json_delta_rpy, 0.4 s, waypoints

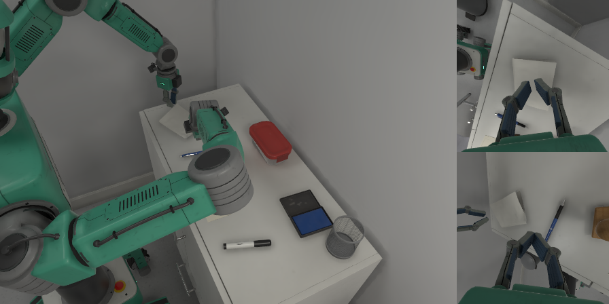R 531 26 928, 14 54 -83, -21 -80 -56, 0. L 547 238 904, 0 0 -100, 87 49 0, 10. Base. Camera 161 -704 1709, 38 56 -73, 83 -56 1

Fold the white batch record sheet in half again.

{"right": {"position": {"x": -0.2, "y": 0.1, "z": 0.1}, "rotation": {"roll": 0.1, "pitch": 0.0, "yaw": 0.0}}, "left": {"position": {"x": 17.8, "y": -9.3, "z": -2.3}, "rotation": {"roll": 0.2, "pitch": 0.0, "yaw": 17.0}, "grip": 0.40}, "base": {"forward": 0.0, "left": 0.1, "turn_left": 0.0}}
